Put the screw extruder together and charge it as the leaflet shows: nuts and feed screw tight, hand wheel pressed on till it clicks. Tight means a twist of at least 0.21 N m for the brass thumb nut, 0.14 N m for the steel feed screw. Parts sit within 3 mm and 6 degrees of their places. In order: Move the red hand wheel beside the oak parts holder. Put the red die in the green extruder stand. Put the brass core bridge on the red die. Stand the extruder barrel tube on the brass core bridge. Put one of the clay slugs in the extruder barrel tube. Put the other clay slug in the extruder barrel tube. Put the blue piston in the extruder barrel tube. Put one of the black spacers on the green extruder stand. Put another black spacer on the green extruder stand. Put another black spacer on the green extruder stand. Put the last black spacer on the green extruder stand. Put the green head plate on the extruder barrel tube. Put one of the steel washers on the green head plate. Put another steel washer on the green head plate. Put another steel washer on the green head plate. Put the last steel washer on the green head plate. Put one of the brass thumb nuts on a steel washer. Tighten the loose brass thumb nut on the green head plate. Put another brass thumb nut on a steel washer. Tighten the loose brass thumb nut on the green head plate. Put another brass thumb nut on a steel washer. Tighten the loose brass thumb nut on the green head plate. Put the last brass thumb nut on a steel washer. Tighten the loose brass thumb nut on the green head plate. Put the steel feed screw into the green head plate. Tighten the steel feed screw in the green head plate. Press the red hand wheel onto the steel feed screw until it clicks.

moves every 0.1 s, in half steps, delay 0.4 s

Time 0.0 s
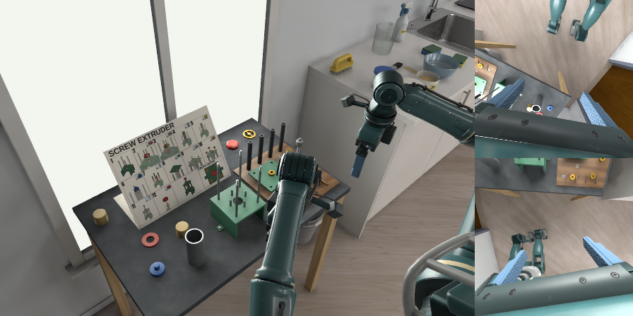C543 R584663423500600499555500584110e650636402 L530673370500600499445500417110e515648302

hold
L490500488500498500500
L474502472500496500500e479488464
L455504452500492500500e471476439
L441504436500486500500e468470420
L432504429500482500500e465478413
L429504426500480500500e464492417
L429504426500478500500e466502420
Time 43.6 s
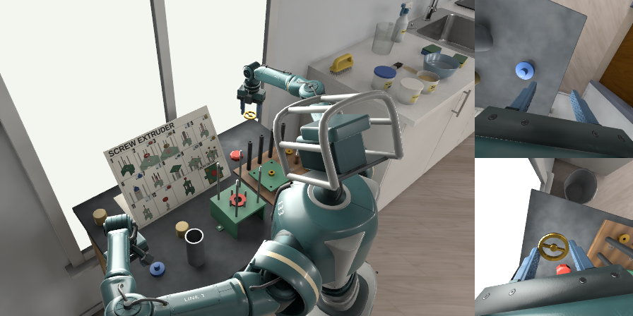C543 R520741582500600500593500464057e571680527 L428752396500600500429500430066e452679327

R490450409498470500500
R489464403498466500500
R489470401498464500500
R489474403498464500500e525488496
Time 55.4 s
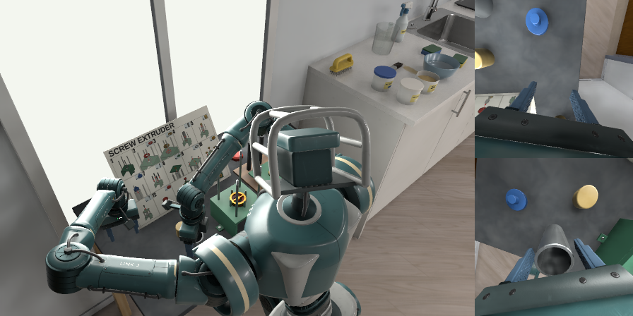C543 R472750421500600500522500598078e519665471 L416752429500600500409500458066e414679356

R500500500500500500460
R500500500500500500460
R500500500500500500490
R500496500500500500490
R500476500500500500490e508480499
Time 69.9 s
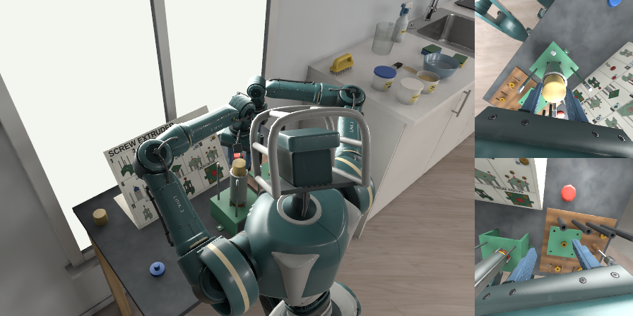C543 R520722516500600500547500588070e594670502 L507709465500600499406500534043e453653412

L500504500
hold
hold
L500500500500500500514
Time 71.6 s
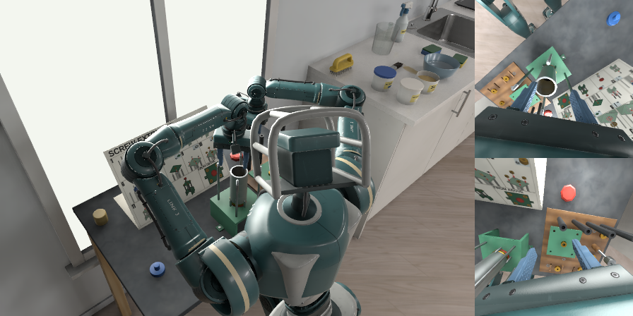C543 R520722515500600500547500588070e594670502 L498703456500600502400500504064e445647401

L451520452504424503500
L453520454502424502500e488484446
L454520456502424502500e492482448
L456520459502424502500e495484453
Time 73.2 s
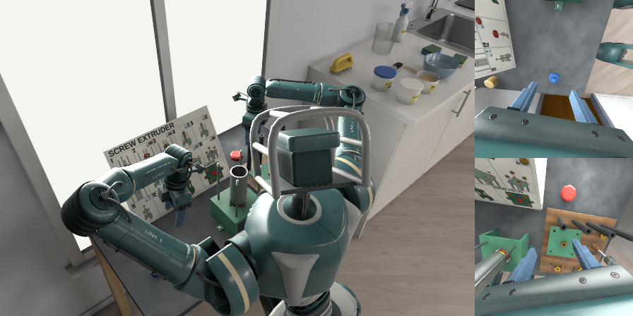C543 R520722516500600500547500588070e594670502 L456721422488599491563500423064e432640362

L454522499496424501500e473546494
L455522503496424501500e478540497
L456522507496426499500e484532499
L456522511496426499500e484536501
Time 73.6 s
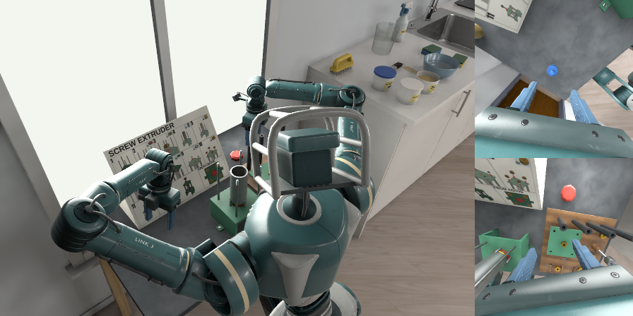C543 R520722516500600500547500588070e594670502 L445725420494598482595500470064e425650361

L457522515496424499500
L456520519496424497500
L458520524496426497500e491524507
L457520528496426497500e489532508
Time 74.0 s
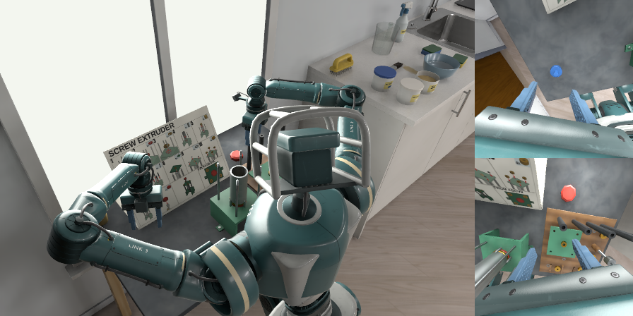C543 R520722516500600500547500588070e594670502 L436730421506597479596500527064e420659360

L457520532499424496500
L458520534499424496500
L460520538499426496500
L459520542499426496500
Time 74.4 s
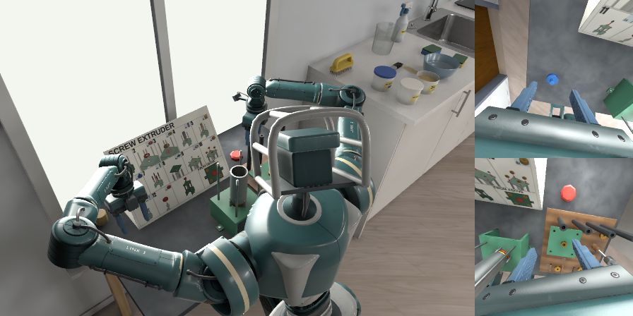C543 R520722516500600500547500588070e594670502 L428734425518597482572500570064e419663361

L455520541501424496500
L453520543501424496500
L450520547503426496500
L448522548503426496500e498524516
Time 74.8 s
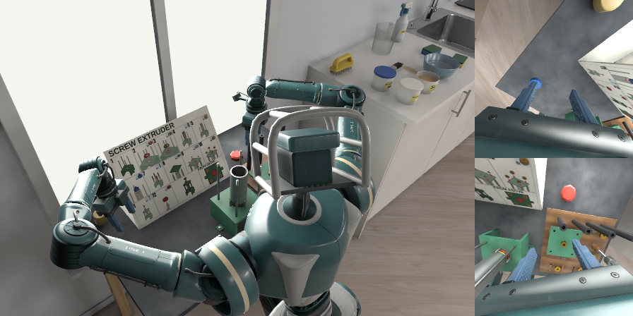C543 R520722516500600500547500588070e594670502 L417739435529596495515500599064e417669365

L446526550503424496500e497528520
L441528553503424496500e502522527
L436530557505426497500
L432534556505430497500
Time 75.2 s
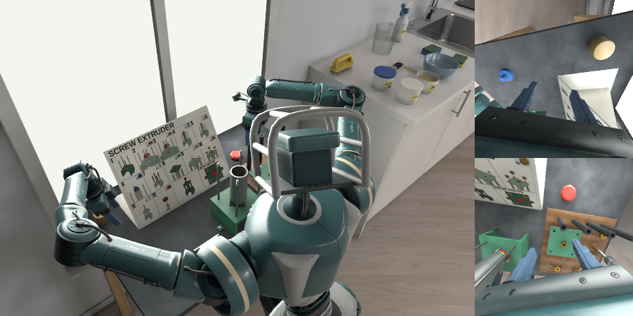C543 R520722516500600500547500588070e594670502 L406744445529595513459500591064e417674369

L435538551504436499500
L454540535504456501500
L477538519502478500500
L493524509502490500500
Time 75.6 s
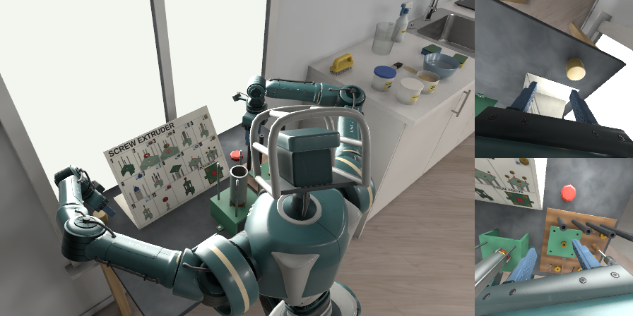C543 R520722516500600500547500588070e594670502 L393751457520593530417501555064e417680377

hold
L500500500500500502500
hold
L500502500
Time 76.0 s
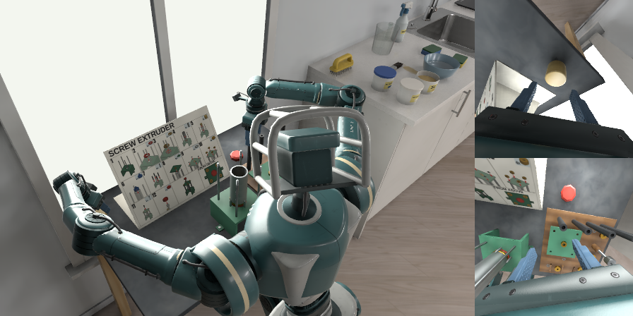C543 R520722516500600500547500588070e594670502 L386758462513593535406500535064e419685382

L500512498
L501524496
L498528498
L498526500
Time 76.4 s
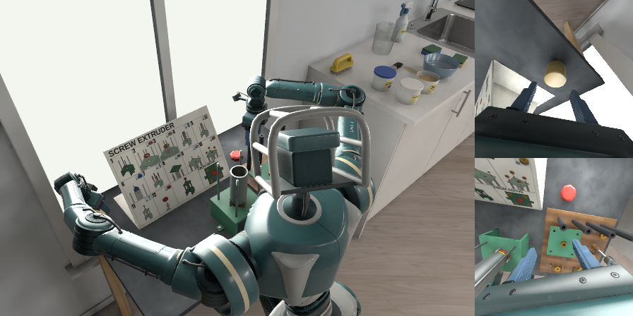C543 R520722516500600500547500588070e594670502 L386758462513593535406500535064e419685382

L500514500
hold
hold
L500500500
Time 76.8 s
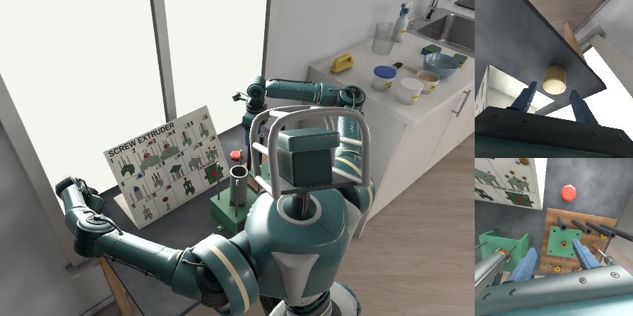C543 R520722516500600500547500588070e594670502 L386764461513593535406500535064e419688383

L500500500500502500493
hold
L502500500500500500500
L500500500500500500493
hold
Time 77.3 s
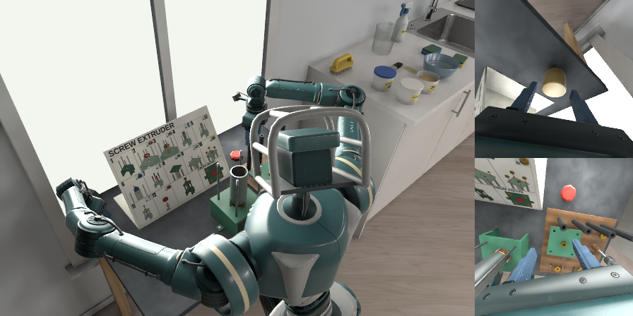C543 R520722516500600500547500588070e594670502 L386764461513593535406500535064e419689383

L500500500500500500493
hold
L500500500500500500493
hold
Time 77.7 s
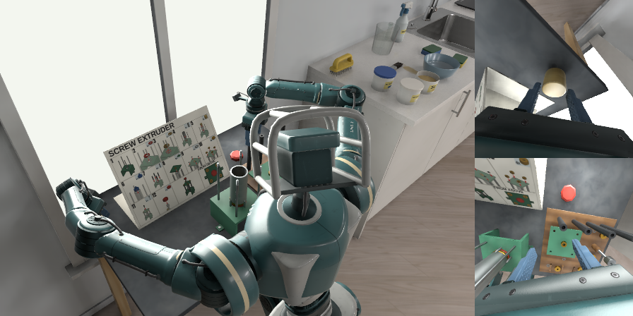C543 R520722516500600500547500588070e594670502 L386764461513593535407500535050e419689383

hold
L500488500
L500464500
L500438500
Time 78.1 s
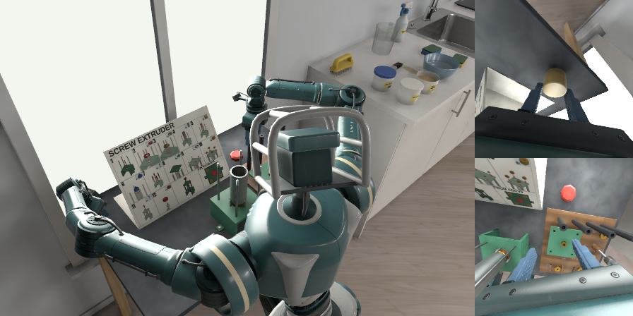C543 R520722516500600500547500588070e594670502 L386764461513593535406500535043e419689383

L502422500
L502422500
L500434500
L500458500
L500482500
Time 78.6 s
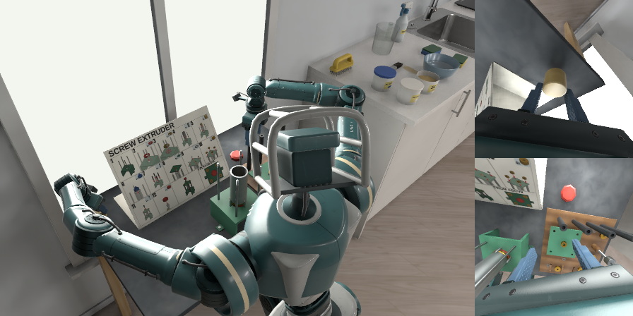C543 R520722516500600500547500588070e594670502 L386755461513593535407499535043e418682381

hold
hold
L511478496500502500500
L528458488500504500500
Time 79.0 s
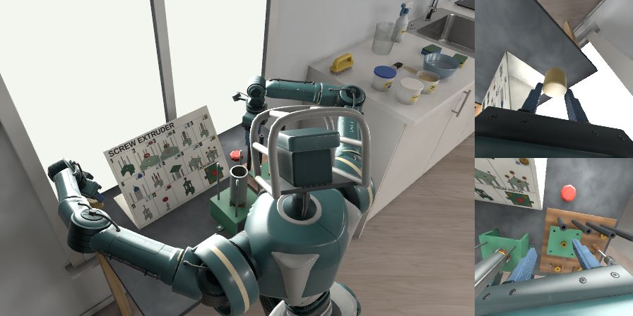C543 R520722516500600500547500588070e594670502 L386743461513593535407500535043e419678380

L557450475500512500500
L581456462500518500500
L592462456500522500500e495470428
L599464453500526498500e496480433
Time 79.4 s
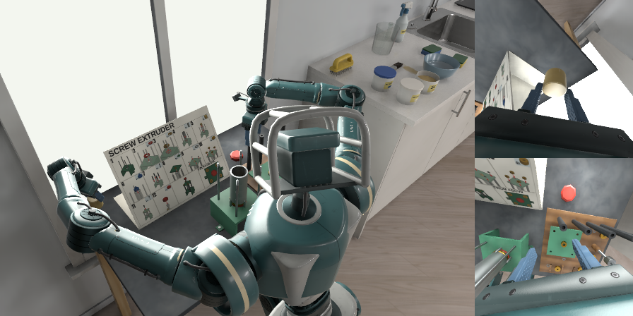C543 R520722516500600500547500588070e594670502 L388740461513593535407500536043e418674376

L599466453498530498500
L600466455498532500500
L602468459498534500500
L603468462498536498500
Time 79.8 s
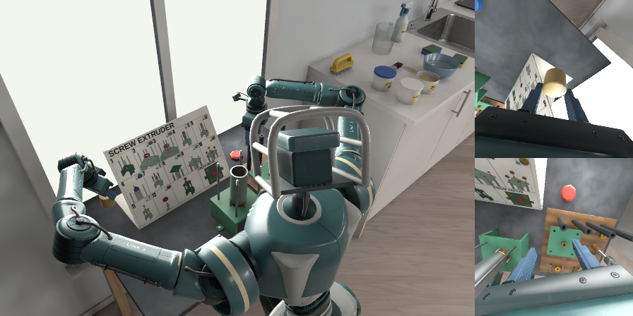C543 R520722516500600500547500588070e594670502 L405731452517593533413499549043e417667361

L606466470500538498500
L608464481500538498500
L608464493498538500500
L607466503498538500500e514468539
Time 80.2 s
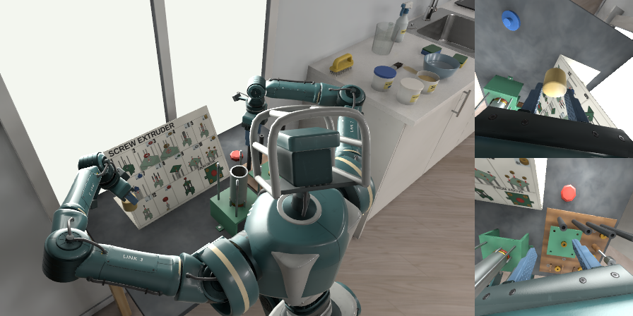C543 R520722516500600500547500588070e594670502 L427724443524593527427500568043e418664352

L605464513500538500500
L604464522500538498500
L600466532498536498500
L597468542500534500500
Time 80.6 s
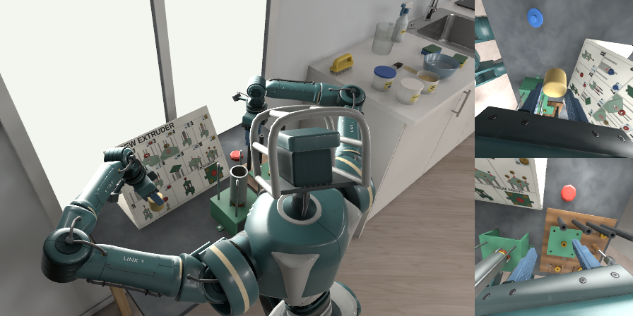C543 R520722516500600500547500588070e594670502 L450716439531593519449500586043e420658356

L594468547500532500500
L591468551500532498500
L591470553500528498500
L591472553500526500500
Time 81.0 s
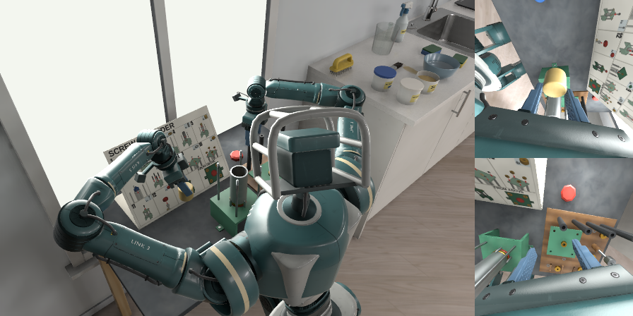C543 R520722516500600500547500588070e594670502 L473709445536593508475501597043e426652373

L587476552500522500500
L578484547502518500500
L552506530502510500500
L528522517500504498500
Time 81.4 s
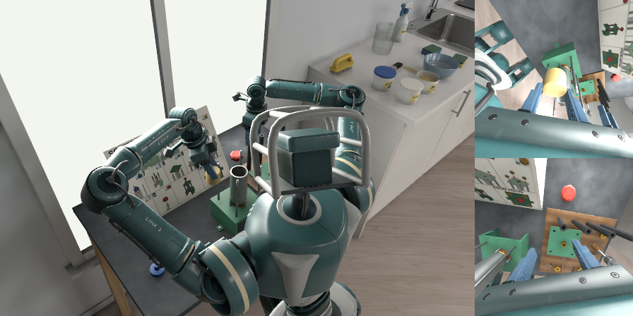C543 R520722516500600500547500588070e594670502 L493702456537593500497501600043e437649393

L509518507500502498500
L502506502
L500500500
hold
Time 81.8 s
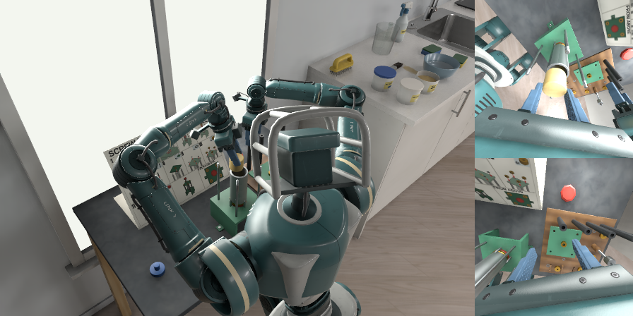C543 R520722516500600500547500588070e594670502 L507700464536593496509501600043e446649403

hold
L500504500
L500510498
L500512498
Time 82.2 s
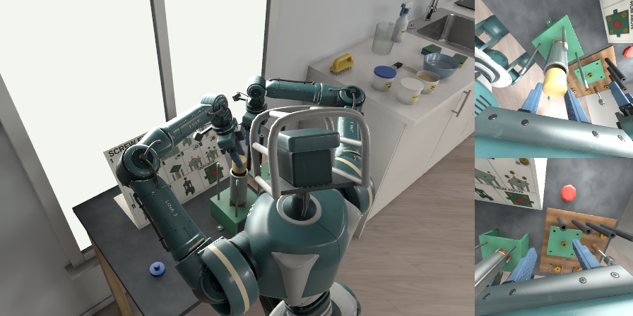C543 R520722516500600500547500588070e594670502 L508703465537593496510501600043e446650404

L498510498
L500510500
L500510500
hold
hold
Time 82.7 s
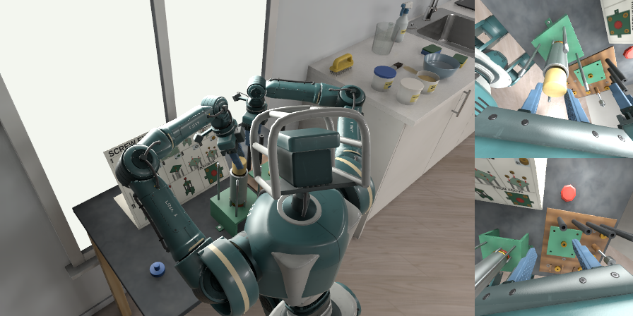C543 R520722516500600500547500588070e594670502 L508705465537593496510501600043e445651404

hold
L500512500
L500524500
L500526500
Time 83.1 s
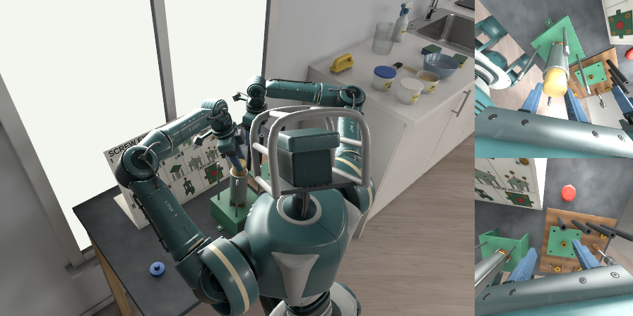C543 R520722516500600500547500588070e594670502 L508707464537593496510501600043e445652404

L500520500
L500512500
hold
hold
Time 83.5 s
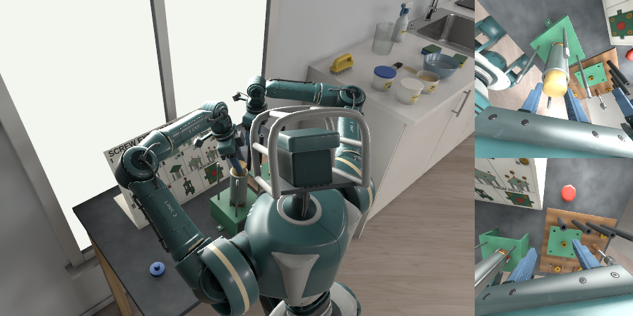C543 R520722516500600500547500588070e594670502 L508710464537593496510501600043e445653405

hold
L500500500500500500514
L500500500500500500513
hold
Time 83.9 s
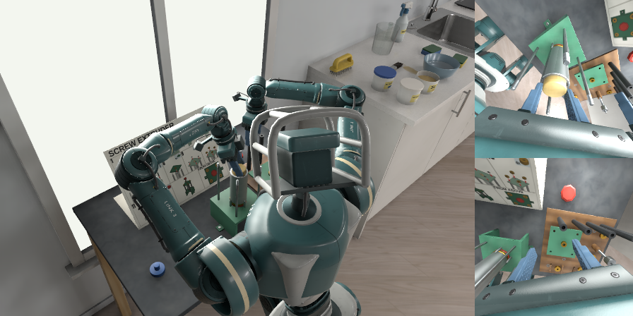C543 R520722516500600500547500588070e594670502 L508712464537593496510501600043e444654405

hold
L500486500
L500462500
L487452490500500502493e501472480
L466458470499498504500
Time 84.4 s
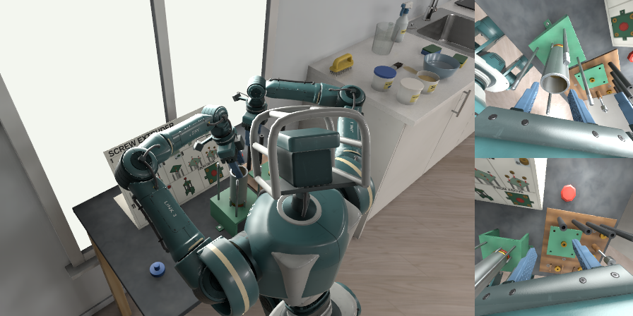C543 R520722516500600500547500588070e594670502 L508712464537593496510501600057e444654405

L449486453501498506493
L436524443501498506500
L430550442501496508496
L430560442500496512500
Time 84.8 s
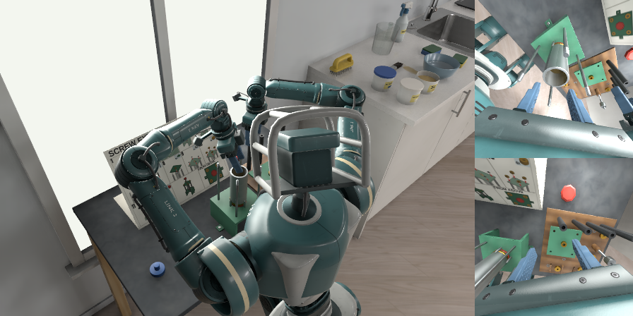C543 R520722516500600500547500588070e594670502 L506704463536593496509501600049e444649401

L432562443500496514500
L432562443500496514500
L432562443500496514500
L432562443500496514500
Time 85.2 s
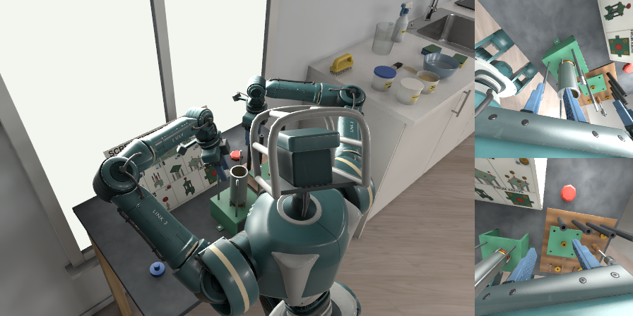C543 R520722516500600500547500588070e594670502 L492710451530595498507500600038e433650388

L432560443500496514500
L430560442500494514500
L430562442502494514500e481518442
L432562443500496514500e483520443
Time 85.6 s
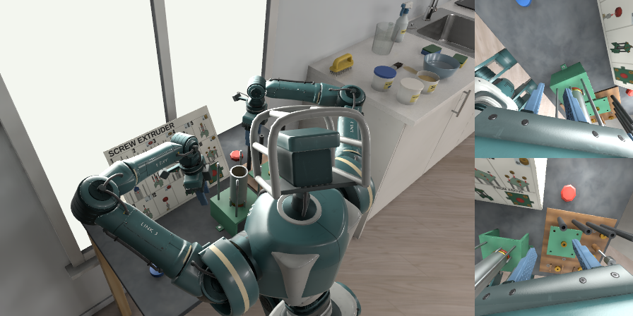C543 R520722516500600500547500588070e594670502 L479723440522598499504501600038e427652378

L434560443500496512500e479538440
L434562445500496512500e472566433
L436564445498496510500e474586433
L441562450498498510500e484576437
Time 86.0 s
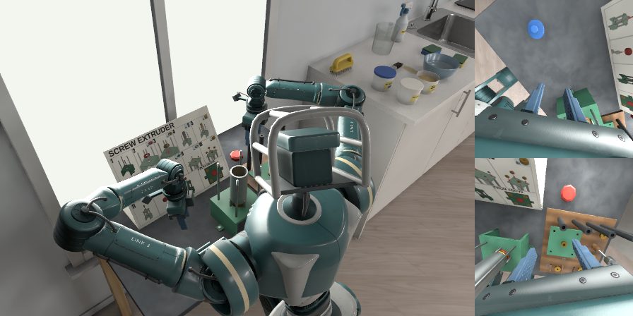C543 R520722516500600500547500588070e594670502 L463736427512599500500500600038e422657365

L457556465499498508500e491554454
L477550480e495540481
L491534493e497528495
L498516498500500502500
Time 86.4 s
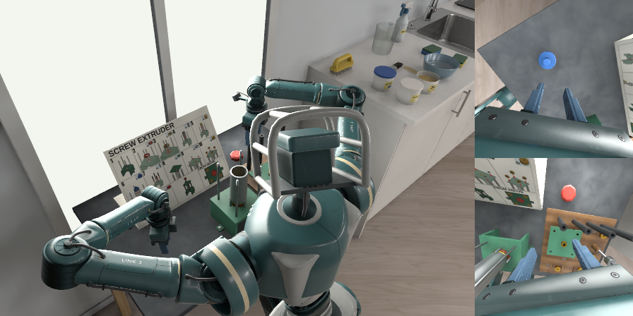C543 R520722516500600500547500588070e594670502 L448751414503600500497500600038e416674347

hold
hold
L500498502
L498506502
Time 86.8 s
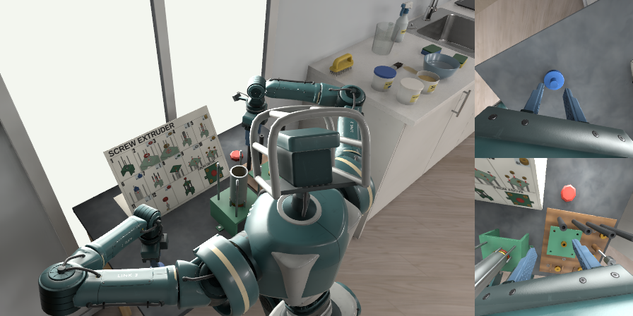C543 R520722516500600500547500588070e594670502 L443761410500600500496500600038e415680345

L496520499
L496528499
L498530500
L500522500
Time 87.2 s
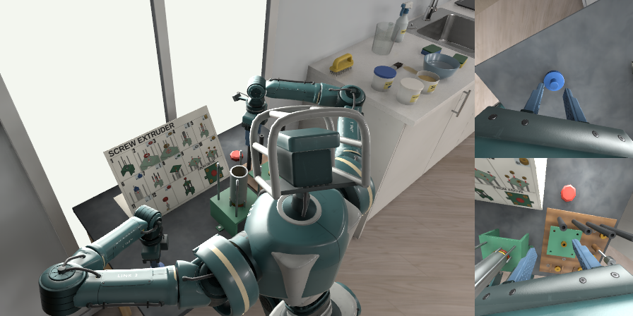C543 R520722516500600500547500588070e594670502 L443761410500600500496500600038e415680345

hold
hold
L502500500502500500462
hold
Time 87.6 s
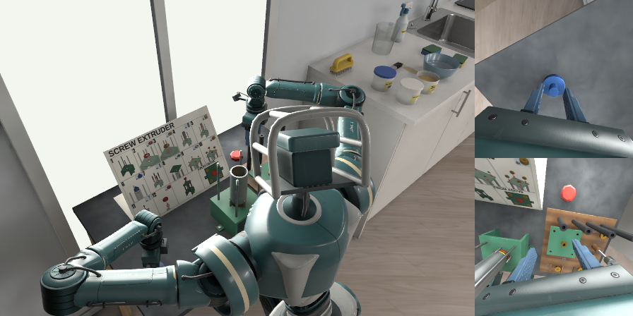C543 R520722516500600500547500588070e594670502 L442767410500600500496500600038e414683346

L500500500
hold
hold
hold
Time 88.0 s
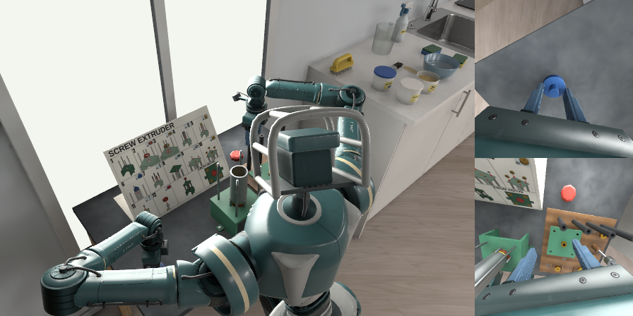C543 R520722516500600500547500588070e594670502 L443767410500600500496500600030e415683346

L500496500
L500476500
L500452500
L500430500
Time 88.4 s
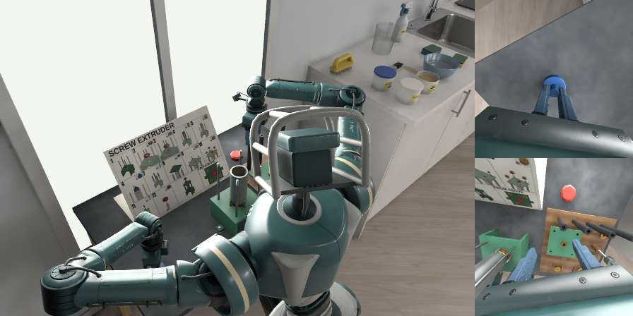C543 R520722516500600500547500588070e594670502 L443767410500600500496500600017e415683346

L500422500e507470481
L500430498e507472483
L500446498e506480489
L500470500
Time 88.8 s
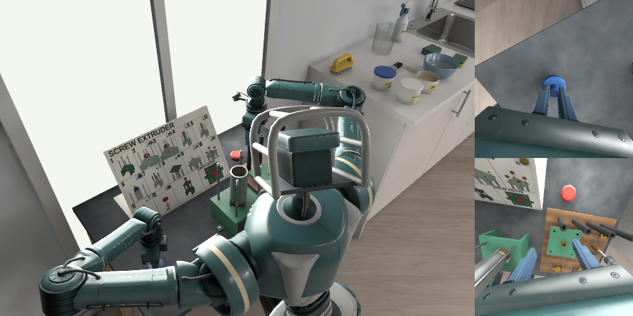C543 R520722516500600500547500588070e594670502 L443760410500600501496499600017e415681344

hold
hold
hold
L507478505
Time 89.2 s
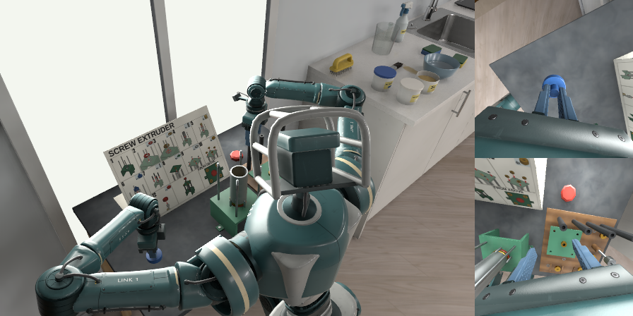C543 R520722516500600500547500588070e594670502 L442746410500600501496499600017e416675340

L516456513500502500500
L535446532500508500500
L555448549498512500500
L568450559498514498500
L572452560500516498500e516452590
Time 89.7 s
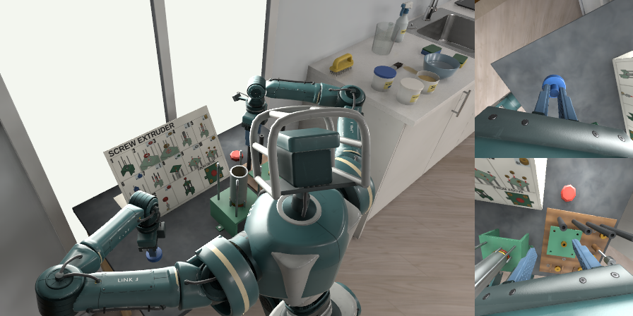C543 R520722516500600500547500588070e594670502 L444743411500600500496500600017e417673342

L572454560500516500500e522452589
L571454562500518500500e529458588
L571454564500520498500e533466584
L571456562502520498500e538470581
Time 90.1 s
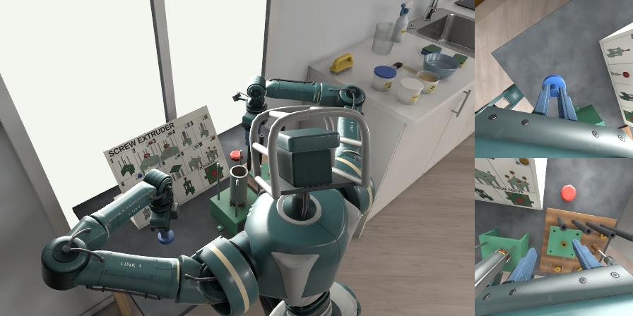C543 R520722516500600500547500588070e594670502 L454733420500600499504501600017e417667355

L572456560500520500500e542472578
L569454562500520500500e549474577
L571456562500520500500
L571456562500520498500
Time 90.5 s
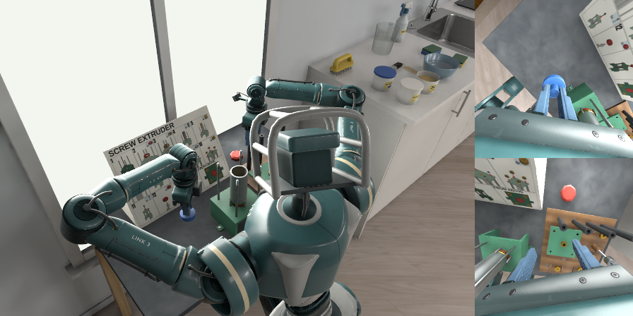C543 R520722516500600500547500588070e594670502 L471721435500600499520501598017e426655379

L571456562500518498500
L569458562502516500500
L568464557502512500500
L561474552500510500500
